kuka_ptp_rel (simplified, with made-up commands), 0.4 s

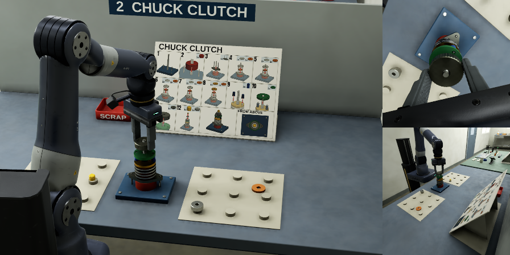R joints 24 20 94 0 66 -160, 419 -164 157, 0 0 -100, 70 72 0, 51. Torso joints 491. Base. Camera -1091 -385 1012, 88 5 -47, 6 -100 0

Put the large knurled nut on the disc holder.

PTP_REL {A1 -1.55, A2 -4.15, A3 -2.00, A4 -0.14, A5 6.03, A6 36.71}
GRIP(38.4)
